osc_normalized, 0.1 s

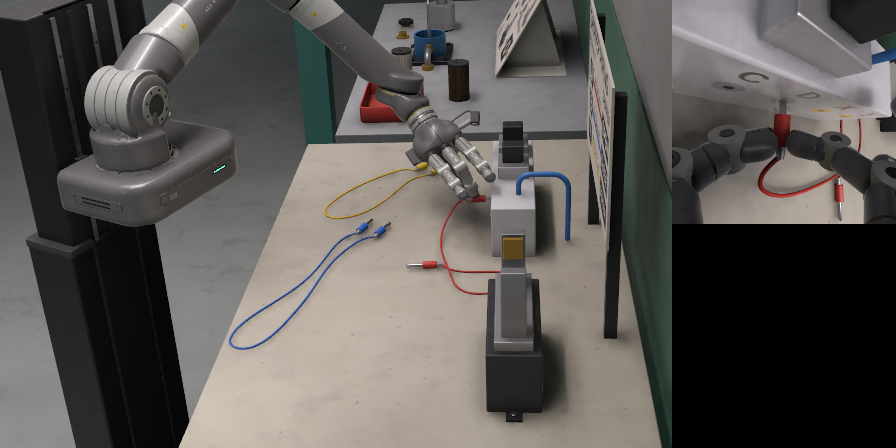R 504 436 59, 74 -26 -62, 32 -67 67, 6, tips 0 -17 159, 30 94 176, 0 12 161, -30 94 176. Base. Camera 1384 -1234 962, -53 72 -45, 83 55 -8

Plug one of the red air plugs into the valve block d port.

[-0.010, -0.003, 0.000, -0.003, 0.010, 0.000, 0.84, 0.000, -0.010, 0.001, 0.000, 0.000, 0.000, 0.000, 0.010, 0.001, 0.000, 0.000, 0.000, 0.000, 0.000, 0.000]
